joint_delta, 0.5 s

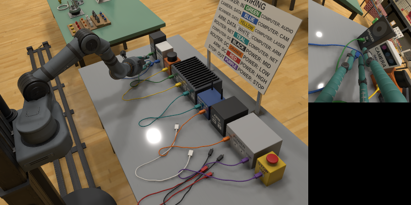R joints -77 66 64 99 -18 -59 117, 674 392 46, 71 57 -42, 33 26 91, 29. Torso joints 709. Base. Camera 241 -908 963, 23 70 -67, 90 -42 -12

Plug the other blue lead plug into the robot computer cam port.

R469577472600499421486501 B500500500
